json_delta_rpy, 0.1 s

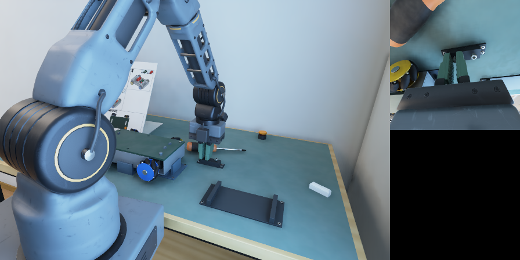R 467 -126 33, 0 0 -100, -13 -99 0, 9. Base. Camera -190 -256 362, 91 23 -35, 26 -97 3

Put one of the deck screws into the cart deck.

{"arm": {"position": {"x": 0.5, "y": 0.2, "z": 3.3}, "grip": 0.00}}
